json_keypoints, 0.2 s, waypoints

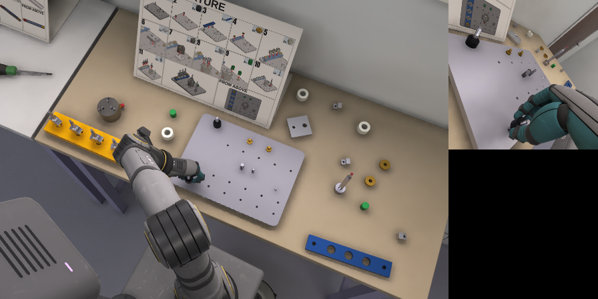R 296 175 49, -1 -1 -100, 43 -90 0, 12, tips 11 29 106, 19 53 106, 3 56 106. Base. Camera 9 -63 1126, 34 16 -93, 44 -90 1
{"arm": {"points": [297.4, 175.5, 168.8, 289.1, 189.6, 48.8, 303.0, 160.2, 48.8], "thumb": [11.2, 29.5, 105.6], "index": [18.6, 52.8, 105.6], "middle": [2.7, 56.3, 106.0]}, "base": [0.0, 0.0, 0.000]}

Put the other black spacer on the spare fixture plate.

{"arm": {"points": [297.4, 175.4, 158.4, 291.7, 184.1, 38.5, 300.4, 165.8, 38.4], "thumb": [11.2, 44.5, 100.7], "index": [17.9, 47.4, 104.1], "middle": [3.6, 47.0, 102.5]}, "base": [0.1, -0.2, 0.000]}
